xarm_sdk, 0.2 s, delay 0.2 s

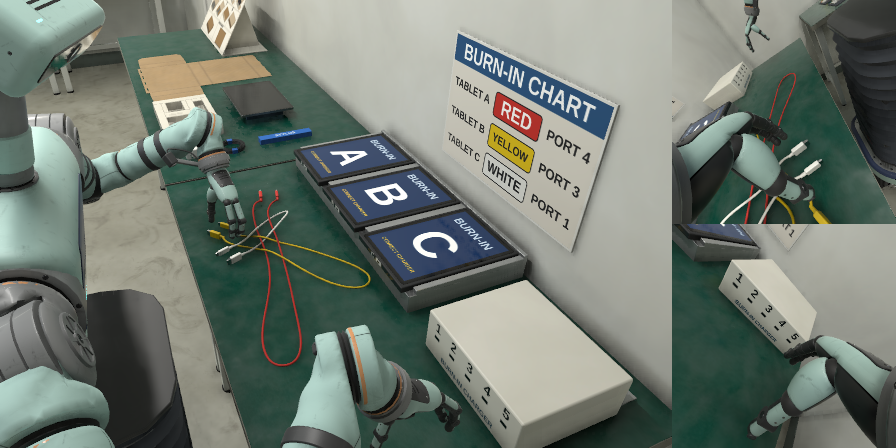R 467 -301 104, -1 0 -100, 100 0 -1, 81, tips 13 -10 103, 18 89 104, 3 89 105. L 339 291 67, -16 -7 -98, -41 91 0, 65, tips 13 0 105, 18 -77 106, 3 -78 105. Base. Camera 224 -654 720, 30 76 -58, 93 -36 0
right.set_servo_cartesian([466.7, -300.9, 103.9, -179.7, 0.2, 89.9])
right.set_gripper_position(850)
right.move_thumb(12.6, -10.3, 103.3)
right.move_index(17.8, 89.0, 104.3)
right.move_middle(3.4, 89.5, 105.3)
left.set_servo_cartesian([339.3, 291.0, 67.2, -180.0, -10.2, -155.6])
left.set_gripper_position(687)
left.move_thumb(13.0, -0.1, 104.6)
left.move_index(17.7, -77.4, 105.6)
left.move_middle(3.5, -78.4, 105.3)
base.move(0.0, 0.0, 0.0)

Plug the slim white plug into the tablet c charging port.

right.set_servo_cartesian([466.6, -300.7, 104.0, -179.7, 0.1, 89.9])
left.set_servo_cartesian([337.7, 287.4, 39.2, -180.0, -10.1, -155.6])
left.set_gripper_position(329)
left.move_thumb(12.9, -18.3, 104.6)
left.move_index(17.6, -59.8, 105.6)
left.move_middle(3.5, -59.1, 105.3)
base.move(0.0, 0.1, 0.0)
